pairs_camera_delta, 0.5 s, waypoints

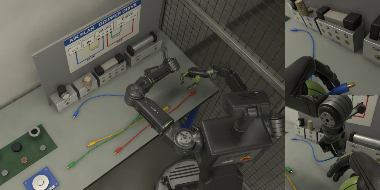R 236 -57 1982, -53 70 49, -78 -62 5, 30, tips 15 25 124, 24 70 125, 6 70 125, -10 40 66, -21 39 59. L 48 -115 2069, 0 15 99, 98 -21 3, 9, tips 15 -35 124, 24 -60 125, 6 -59 125, -10 -43 56, -22 -41 51. Base. Camera 1856, 6 -48 -88

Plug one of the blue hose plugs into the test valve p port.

R: position x=+0 y=+0 z=+0 rotation rx=+0.1 ry=+0.0 rz=+0.0 grip=+1 thumb thumb_x=+0 thumb_y=+0 thumb_z=+0 index index_x=+0 index_y=+0 index_z=+0 middle middle_x=+0 middle_y=+0 middle_z=+0 ring ring_x=+0 ring_y=+0 ring_z=-1 little little_x=+0 little_y=+0 little_z=+0 | L: position x=-4 y=+5 z=+0 rotation rx=-4.5 ry=+0.3 rz=-12.1 grip=-9 thumb thumb_x=+1 thumb_y=-9 thumb_z=-3 index index_x=-1 index_y=+5 index_z=-1 middle middle_x=-1 middle_y=+4 middle_z=-2 ring ring_x=+0 ring_y=+0 ring_z=+0 little little_x=+1 little_y=+0 little_z=+1 | base forward=+0 left=+0 turn_left=+0.0
